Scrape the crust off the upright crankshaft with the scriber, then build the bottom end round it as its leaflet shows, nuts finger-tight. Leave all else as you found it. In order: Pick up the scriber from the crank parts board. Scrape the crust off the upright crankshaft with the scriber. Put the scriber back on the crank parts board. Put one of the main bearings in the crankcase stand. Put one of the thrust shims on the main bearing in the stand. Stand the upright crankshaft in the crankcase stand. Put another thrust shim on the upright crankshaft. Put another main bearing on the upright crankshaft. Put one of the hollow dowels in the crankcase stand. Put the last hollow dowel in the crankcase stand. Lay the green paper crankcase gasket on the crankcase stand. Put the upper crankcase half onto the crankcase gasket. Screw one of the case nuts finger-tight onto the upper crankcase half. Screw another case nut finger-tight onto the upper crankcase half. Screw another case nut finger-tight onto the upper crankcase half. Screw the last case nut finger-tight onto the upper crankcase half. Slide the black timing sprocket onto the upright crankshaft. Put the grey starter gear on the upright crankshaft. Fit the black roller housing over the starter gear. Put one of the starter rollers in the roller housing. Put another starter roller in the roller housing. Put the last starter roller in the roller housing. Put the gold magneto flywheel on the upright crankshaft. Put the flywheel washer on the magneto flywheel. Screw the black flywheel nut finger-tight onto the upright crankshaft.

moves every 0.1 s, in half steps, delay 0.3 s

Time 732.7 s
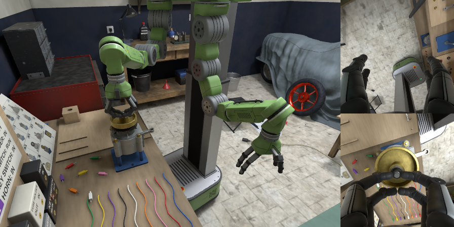C531 R452601414500600500600500506014t519485631i518515630m482508628r482492628e470560485 L585642384500600500400500497126t518574647i518426647m482426647r482574647e551607448

R487502516500612500500e496502509
R490502519500612500500e498502512
R494502521500612500500e499502514
R496502522500610500500e501502514
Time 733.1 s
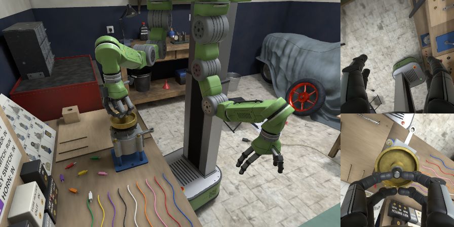C531 R449601415500600500574500433014t519485631i518515631m482508628r482492628e469560486 L585642384500600500400500497126t518574647i518426647m482426647r482574647e551607448

R500502520500610500500e503504515
R504502521500610500500e505502515
R507502520502610500500e506508513
R507502516502588500500e505510507
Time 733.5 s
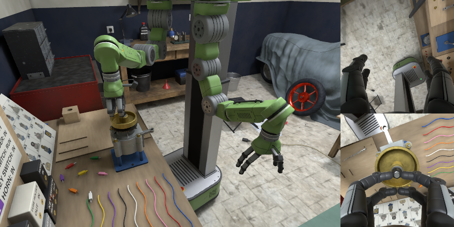C531 R447601418500600499503499400014t519485631i518515631m482508628r482492628e468560489 L585642384500600500400500497126t518574647i518426647m482426647r482574647e551607448

R504502509500546500500
hold
hold
Rt500503499i500495498
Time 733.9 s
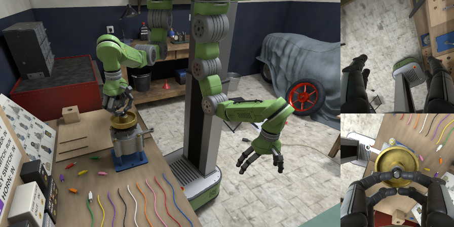C531 R448601421500600500435500424014t519485631i518515631m482508628r482492628e469562492 L585642384500600500400500497126t518574647i518426647m482426647r482574647e551607448

Rt500501499i500498499
Rt500499500i500501500m500501500r500499500
Rt500498500m500502500r500498500
Rt500498500i500503500m500503500r500497500
Rt500497500i500503500m500503500r500497500
Rt500497500i500504500m500503500r500497500
Rt500498500i500502500m500504500r500496500
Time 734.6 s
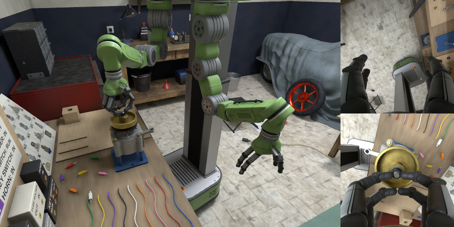C531 R448601421500600499430500429015t519484630i518515630m482509628r482491628e469562492 L585642384500600500400500497126t518574647i518426647m482426647r482574647e551607448

Rt500501500i500500501m500505501r500495501
Rt500501500i500499500m500505502r500495502
R500498502500492500500
R496498497500456500500
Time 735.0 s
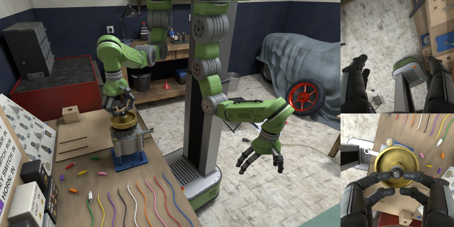C531 R448601421500600499430500428023t519481630i518519630m482513628r482487628e469562492 L585642384500600500400500497126t518574647i518426647m482426647r482574647e551607448

R493498493500416500500m500501501r500499501
R494498489500394500500
R497498485500388500500
R501498486498388500500e500470490
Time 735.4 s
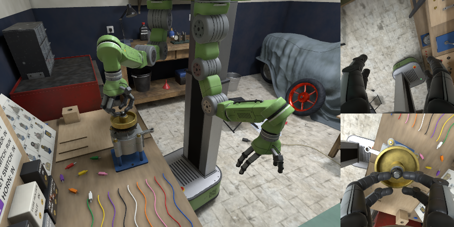C531 R448601421500600500440500420021t519482630i518518631m482517630r482483630e469562492 L585642384500600500400500497126t518574647i518426647m482426647r482574647e551607448

R504498487498388500500e503470492
R508498487498388502500e504480491
R510498488498388502500e504490489
R514500492500390500500e504498489
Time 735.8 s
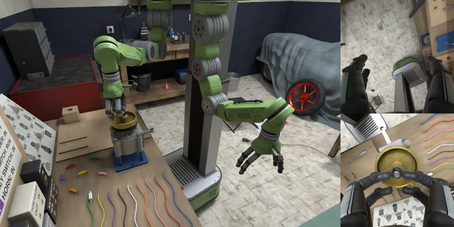C531 R447601417500600500514500401021t519482630i518518630m482518631r482482631e468556490 L585642384500600500400500497126t518574647i518426647m482426647r482574647e551607448

R515498495500388500500e506500491
R517498497500388500500e507498495
R518498499498388500500e509500498
R518498503498390500500e508500501
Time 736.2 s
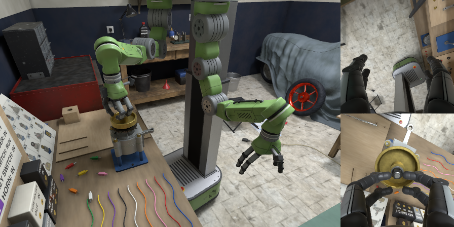C531 R449601414500600500581500442021t519482630i518518630m482518631r482482631e469553488 L585642384500600500400500497126t518574647i518426647m482426647r482574647e551606448

R517498509500388500500e509502504
R516498511500388500500e509506506
R514498513500388500500e509502508 Le500502498
R511500516500388500500e508504512
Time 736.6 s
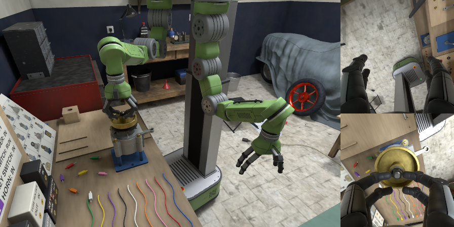C531 R452601414500600500598500518021t519482630i518518630m482518631r482482631e471553488 L585642384500600500400500497126t518574647i518426647m482426647r482574647e551606448

R509498518500388500500e506506513
R507498520500388500500e506502513
R504498521500388500500e503502515
R500498520500388500500e501498514 Le500502498
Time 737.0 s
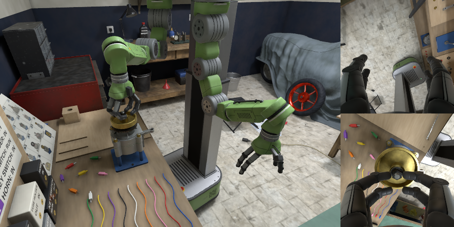C531 R455601416500600500555500584021t519482630i518518630m482518631r482482631e473554490 L585642384500600500400500497126t518574647i518426647m482426647r482574647e551607448

R496500520500390500500e500502512
R493498517500390500500e498504510
R489498516500388500500e497506508
R487500514500388500500e495500507
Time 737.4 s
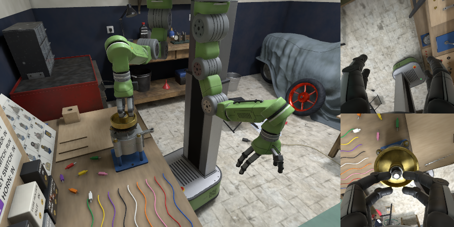C531 R456601419500600500477500597021t519482630i518518630m482518631r482482631e473555493 L585642384500600500400500497126t518574647i518426647m482426647r482574647e551607448

R486500512500394500500e495500503
R491498506500432500500
hold
hold
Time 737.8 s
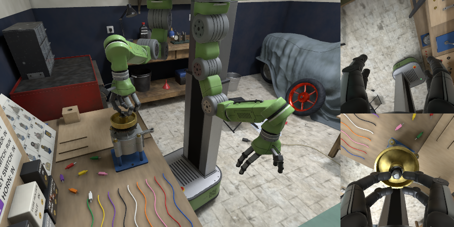C531 R454601422500600500414500551021t519482630i518518630m482518631r482482631e473555495 L585642384500600500400500497126t518574647i518426647m482426647r482574647e551607448

hold
hold
hold
hold
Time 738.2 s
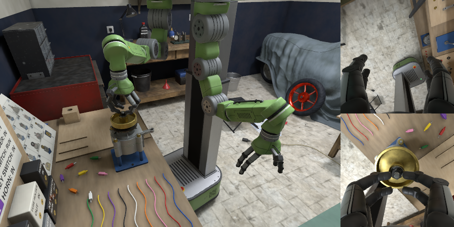C531 R453601422500600500403500524021t519482630i518518630m482518631r482482631e472555496 L585642384500600500400500497126t518574647i518426647m482426647r482574647e551607448

R502498502
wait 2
R501498504
Rt500503500i500497500m500497500r500503500
Rt500505500i500495500m500495500r500505500
Rt500505500i500495500m500495500r500505500
Rt500499500i500501500m500495500r500505500
Rt500501498i500495497m500496498r500504498
R502500502500502500500t500502498i500494497m500496497r500504497
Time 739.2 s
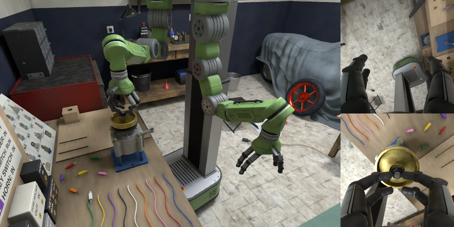C531 R453601422500600500403500524016t519484630i518516631m482515631r482484631e472555496 L585642384500600500400500497126t518574647i518426647m482426647r482574647e551607448

R502498502500512500500t500504499i500493498m500497498r500503498
R508498499500548500500
R513500496500588500500i500494498
R516500493500608500500
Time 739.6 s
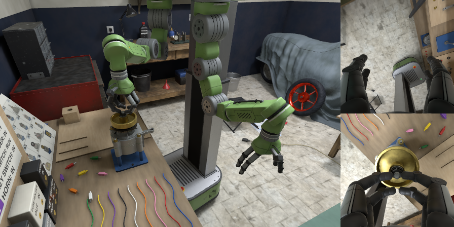C531 R453601422500600500403500525014t519485630i518515630m482510629r482490629e472555496 L585642384500600500400500497126t518574647i518426647m482426647r482574647e551607448

R512500490500612500500
R510502488500612500500
R506502487500610500500e501512482
R504502487500610500500e499502484
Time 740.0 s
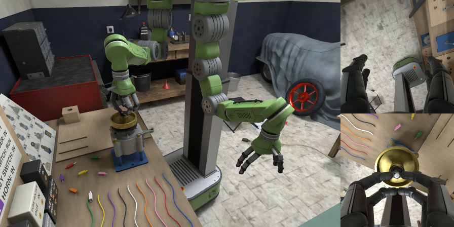C531 R455601421500600500428500570014t519485630i518515631m482508628r482492628e473558494 L585642384500600500400500497126t518574647i518426647m482426647r482574647e551607448

R501502486500612500500e497502481
R496502487500612500500e495500483
R492502488500612500500e493502482
R490502490500610500500e492500486
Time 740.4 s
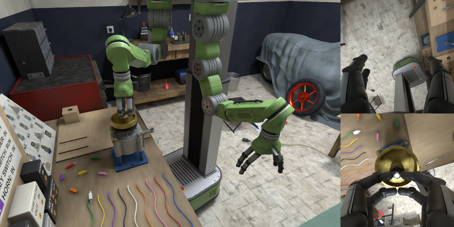C531 R456601418500600500500500600014t519485630i518515631m482508628r482492628e473560490 L585642384500600500400500497126t518574647i518426647m482426647r482574647e551607448

R487500492498612500500e492502486
R485500495498612500500e492502490
R484502499498610500500e490506490
R484502501500610500500e491506494
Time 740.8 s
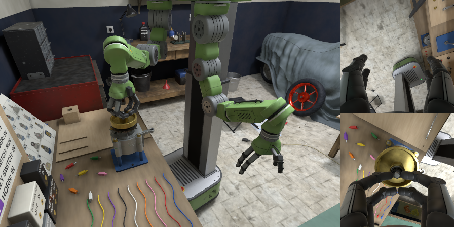C531 R455601415500600500572500569014t519485630i518515631m482508628r482492628e472560487 L585642384500600500400500497126t518574647i518426647m482426647r482574647e551607448

R483502505500610500500e491502496
R484502509500612500500e491500502
R486502512500612500500e493502505
R487502514500612500500e495504507
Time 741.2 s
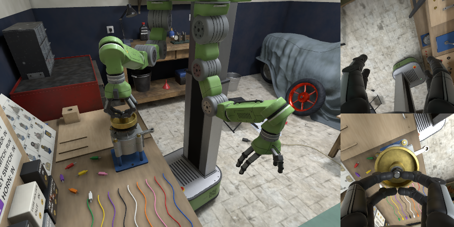C531 R451601413500600500599500486014t519485630i518515631m482508628r482492628e470560485 L585642384500600500400500497126t518574647i518426647m482426647r482574647e551607448

R491502517500610500500e496502511
R492502519500610500500e499504514
R496502522500612500500e501504516
R500502522500612500500e503502517
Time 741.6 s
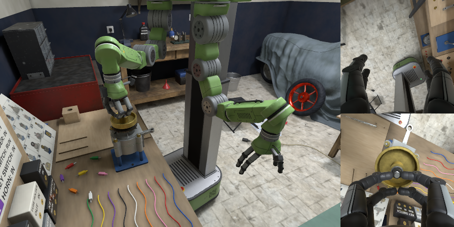C531 R448601415500600500567500426014t519485630i518515631m482508628r482492628e469560486 L585642384500600500400500497126t518574647i518426647m482426647r482574647e551607447

R504502521500612500500e505502517
R507502520500612500500t500504498i500493497m500499500r500501500e505504515
R509502518500604500500i500492496m500498499r500502499e506510511
R506502511500566500500t500505498i500490495m500497499r500503499e505510505
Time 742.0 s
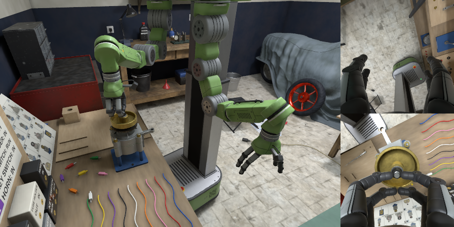C531 R447601418500600500493500400014t519485630i518515631m482508628r482492628e468561489 L585642384500600500400500497126t518574647i518426647m482426647r482574647e551607448

R503504507502526500500t500506497i500489494m500497498r500503498e502504500
hold
Rt500507496i500487493m500496498r500504498
Rt500506497i500490495m500497498r500503498
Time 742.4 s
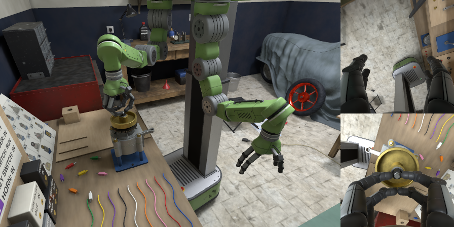C531 R449601421500600499432499427016t518484631i518516631m482507628r482493628e469562492 L585642384500600500400500497126t518574647i518426647m482426647r482574647e551607448

Rt500502499i500496499m500499500r500501500
Rt500499500i500501500m500501500r500499500
Rt500498500m500502500r500498500
Rt500497500i500502500m500502500r500498500
Rt500497500i500503500m500503500r500497500
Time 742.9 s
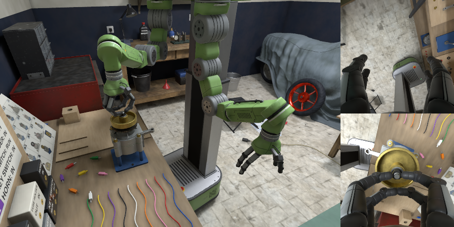C531 R449601421500600500430500428016t518484631i518516631m482506627r482494627e469562492 L585642384500600500400500497126t518574647i518426647m482426647r482574647e551607448

Rt500497500i500504500m500504500r500496500
Rt500499500i500504500m500503500r500497500
Ri500501500m500505501r500495501
Rt500501500i500498500m500505502r500495502
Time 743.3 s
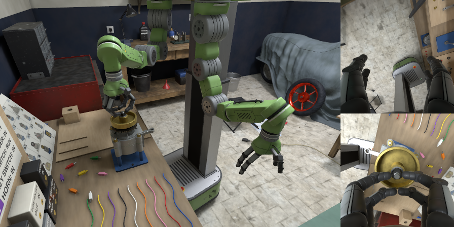C531 R448601421500600500431500428021t518481631i518518631m482509627r482491628e469562492 L585642384500600500400500497126t518574647i518426647m482426647r482574647e551607448

R500498502500494500500t500502500m500505502r500495502
R496498497500462500500i500498500m500504502
R493498493498426500500r500498501
R494498491498406500500
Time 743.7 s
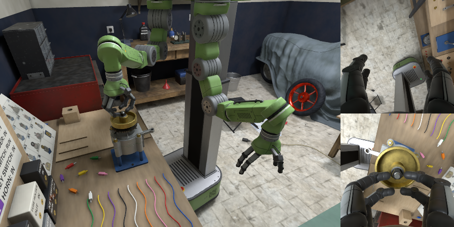C531 R449601421500600500431500428024t518480631i518520631m482514628r482486628e469562492 L585642384500600500400500497126t518574647i518426647m482426647r482574647e551607448

R496498489500404502500r500499501
R500498488500404502500e499472492
R502498488500404500500e499472492
R504496489498404500500e499472492 Le500500498
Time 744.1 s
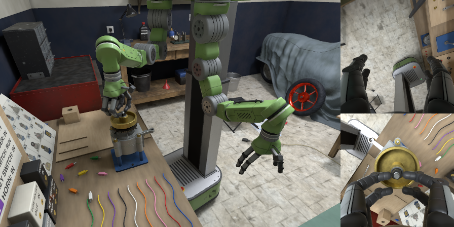C531 R447601419500600500468500405021t518482631i518519631m482518630r482483630e469559491 L585642384500600500400500497126t518574647i518426647m482426647r482574647e551607448

R506498491498404500500e502488490
R508498491498404500500
R512500492500404500500e504496489
R513498494500404500500e506498491
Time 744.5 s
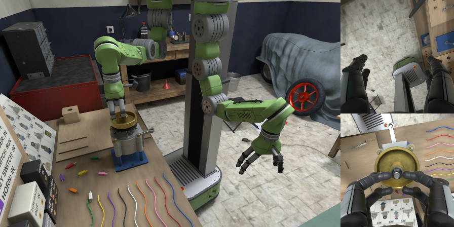C531 R448601416500600500536500407021t518482631i518519631m482518630r482482631e469554489 L585642384500600500400500497126t518574647i518426647m482426647r482574647e551607448

R513498496500410500500e505502493
R510498500500442500500
R506498503500476500500
hold
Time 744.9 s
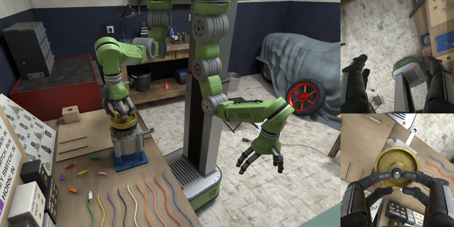C531 R450601414500600500587500452021t518482631i518519631m482518630r482482631e470553488 L585642384500600500400500497126t518574647i518426647m482426647r482574647e551607448

hold
R495500503498528500500
R491500506500556500500
R490498508500568500500
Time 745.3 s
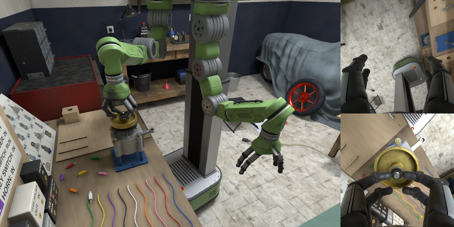C531 R451601414500600500597500477021t518482631i518519631m482518630r482482631e470553487 L585642384500600500400500497126t518574647i518426647m482426647r482574647e551607448

R492496509500564502500
R497498508500540500500
R499500504500516500500
hold
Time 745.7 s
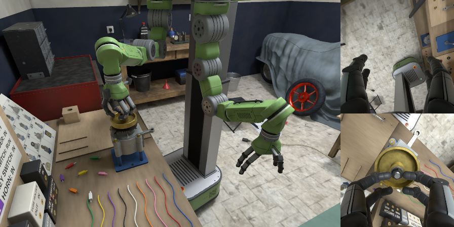C531 R449601414500600500585500448021t518482631i518519631m482518630r482482631e469555487 L585642384500600500400500497126t518574647i518426647m482426647r482574647e551607448

hold
R501498504t500503500i500497500m500498501r500503500
Rt500505500i500495500m500496501r500505500
Ri500495500m500495500r500505500
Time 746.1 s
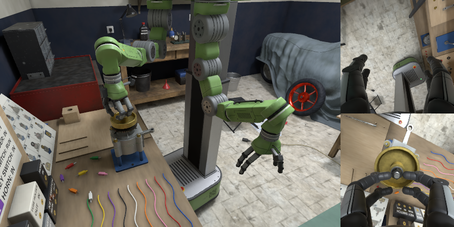C531 R449601415500600500574500433021t518482631i518519631m482518630r482482631e469556487 L585642384500600500400500497126t518574647i518426647m482426647r482574647e551607448

Rt500499500i500497500m500494500r500505500
Rt500502498i500495497m500496498r500504498
R502500502500504500500t500509494i500485491m500488492r500512492
R499500504500512500500t500515491i500478485m500481486r500519486
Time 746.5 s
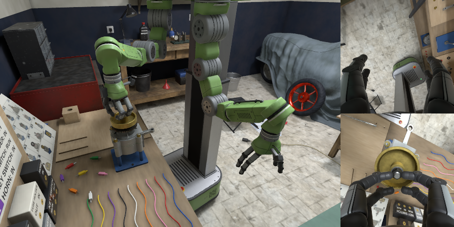C531 R449601415500600500574500433015t518485631i518516631m482515631r482486631e469556487 L585642384500600500400500497126t518574647i518426647m482426647r482574647e551607448

R494498509500546500500t500515490i500478485m500483488
R493498515500584500500t500517490i500475484m500484490r500516491
R493498517500604500500
R496500520500608500500t500516490i500476484m500485490r500515491e499520508
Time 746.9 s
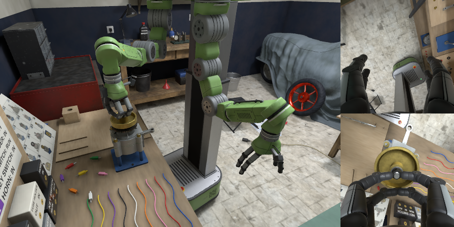C531 R449601415500600500572500430014t518485630i518514630m482506626r482494626e469556487 L585642384500600500400500497126t518574647i518426647m482426647r482574647e551607448

R498500520500608500500t500515491i500477486m500487492r500513492e502512513
R500502520500608500500t500514492i500479487m500489493r500510494e503504515
R503504519500610500500t500512493i500480487m500490494r500509495e505504515
R503504517502602502500t500511493i500481488m500492495r500507495e506510511
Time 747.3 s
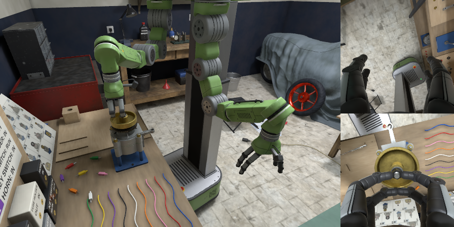C531 R447601417500600500514500401015t518485631i518515632m482506627r482495627e468560489 L585642384500600500400500497126t518574647i518426647m482426647r482574647e551607448

R499502514502566502500t500509494i500483490m500493496r500506496e503510505
Rt500508495i500485491m500494496r500505497
Rm500494497
R490502510500500500500i500486492m500495497
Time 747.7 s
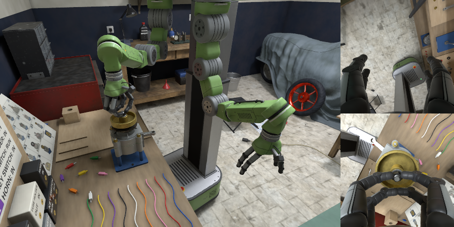C531 R449601420500600499442500418013t518486631i518515631m482506627r482495627e469562491 L586642384500600500400500497126t518574647i518426647m482426647r482574647e551607448

hold
Rt500506497i500489494m500496498r500504498
Rt500502499i500496498m500498499r500501499
Rt500499500i500501500m500501500r500499500
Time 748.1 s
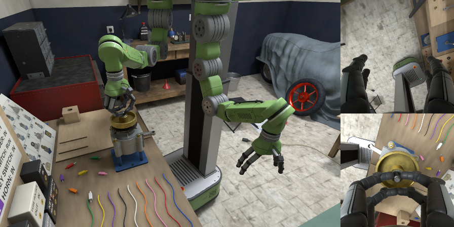C531 R450601420500600499433500425013t518486631i518515631m482506628r482495627e470562492 L585642384500600500400500497126t518574647i518426647m482426647r482574647e551607448

Rt500498500r500499500
Rt500497500i500502500m500502500r500499500
R490500510t500497500i500503500m500502500r500498500
Rt500495500i500505500m500507500r500493500
Rt500497500m500508502r500491502
Rt500499500i500501499m500507502
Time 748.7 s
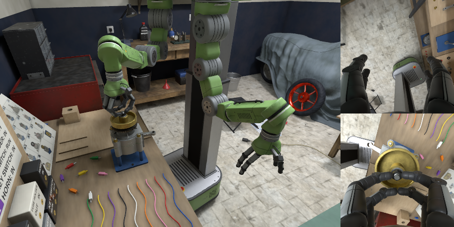C531 R448601421500600500433500426017t518484631i518517631m482508628r482493628e469562492 L585642384500600500400500497126t518574647i518426647m482426647r482574647e551607448

Rt500501500i500498499r500495502
Rm500502501
Rt500501500m500502501r500498501
hold
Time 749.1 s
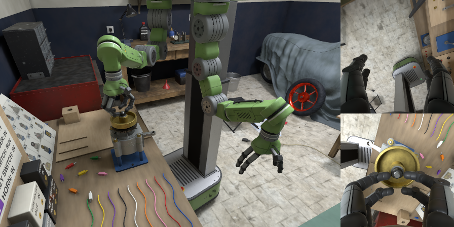C531 R448601421500600500433500426024t518480631i518520631m482516630r482484629e469562492 L585642384500600500400500497126t518574647i518426647m482426647r482574647e551607448

hold
hold
R498498498500466500500
R495498493500430500500
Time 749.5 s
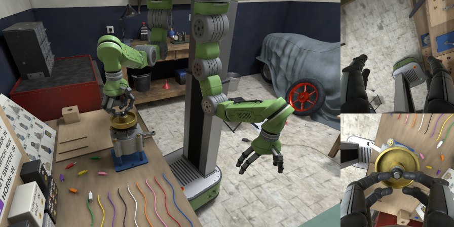C531 R448601421500600500433500426021t518482631i518518630m482518630r482482630e469562492 L585642384500600500400500497126t518574647i518426647m482426647r482574647e551607448

R496500491500414500500
R496500491500412500500
R498498491500414500500
R501498492498420500500e501476494
